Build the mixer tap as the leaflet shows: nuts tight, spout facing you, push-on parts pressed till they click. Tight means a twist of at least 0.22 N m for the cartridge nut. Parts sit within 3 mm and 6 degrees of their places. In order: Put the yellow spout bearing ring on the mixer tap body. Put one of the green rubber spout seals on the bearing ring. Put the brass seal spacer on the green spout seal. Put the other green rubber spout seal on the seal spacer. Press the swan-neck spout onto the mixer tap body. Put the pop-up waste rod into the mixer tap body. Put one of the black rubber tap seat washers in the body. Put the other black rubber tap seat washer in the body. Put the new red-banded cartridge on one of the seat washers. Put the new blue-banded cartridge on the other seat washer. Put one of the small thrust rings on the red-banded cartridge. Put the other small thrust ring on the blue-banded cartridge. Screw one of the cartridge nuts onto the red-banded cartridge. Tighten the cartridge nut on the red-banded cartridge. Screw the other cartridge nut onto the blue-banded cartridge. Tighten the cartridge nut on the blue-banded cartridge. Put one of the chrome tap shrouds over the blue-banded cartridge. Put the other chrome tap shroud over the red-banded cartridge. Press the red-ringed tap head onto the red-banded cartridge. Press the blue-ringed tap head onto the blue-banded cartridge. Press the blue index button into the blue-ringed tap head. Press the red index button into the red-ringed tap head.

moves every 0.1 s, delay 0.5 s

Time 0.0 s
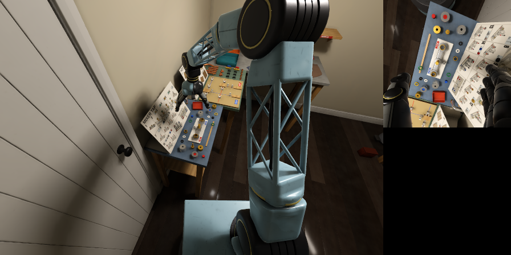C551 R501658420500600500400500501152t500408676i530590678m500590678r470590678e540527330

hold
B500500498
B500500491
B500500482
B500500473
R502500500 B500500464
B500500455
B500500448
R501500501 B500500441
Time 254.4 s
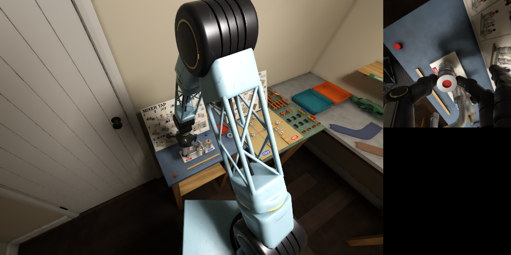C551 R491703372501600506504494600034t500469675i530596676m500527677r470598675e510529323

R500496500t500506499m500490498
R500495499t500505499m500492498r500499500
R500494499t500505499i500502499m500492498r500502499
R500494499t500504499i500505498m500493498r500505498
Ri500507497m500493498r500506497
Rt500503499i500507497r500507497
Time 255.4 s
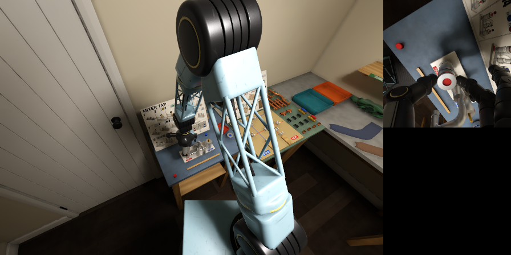C551 R491701372501600505504494600037t500468676i530597675m500529679r470597675e511528322

Rt500499500i500497502m500501500r500496502
R501498500r500497502
Rt500499500
R501498499t500498500m500501500
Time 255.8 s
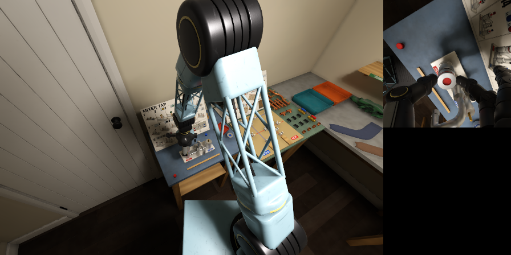C551 R491701372501600505504495600037t500468676i530605671m500529679r470605671e511528321

R500496499t500497500m500503500
R500488500t500493500i500507496m500507500r500507496
R503480501i500515490m500506499r500514490
R516472507500502500500t500497500i500515490r500515490
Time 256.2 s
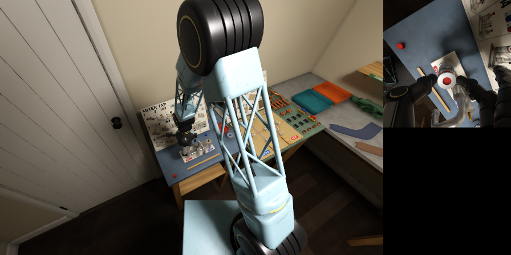C551 R491700372501600505504494600040t500467676i530603673m500530679r470603673e511528321

R529469515500503500500i500513490r500514490
R542472523499505500500i500509493r500509493
R549479527499505500500i500506495r500505496
R555489530500506500500r500503497
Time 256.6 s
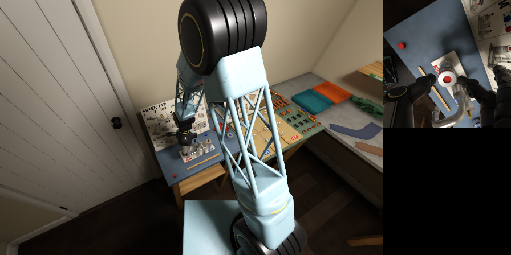C551 R491697372501600506504494600049t500463676i530606671m500535679r470606671e513525318

R558498531500506500500i500501499
R559509530500506500500
R558518529500505500500
R556524528501505500500i500502498
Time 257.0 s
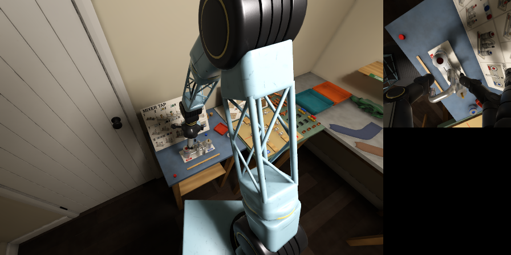C551 R504685379501600505510495599053t500461676i530623659m500537678r470622659e525520315

R554525527501505500500
R552525525501505499500
R552525523501505499500
R549526522502505500500
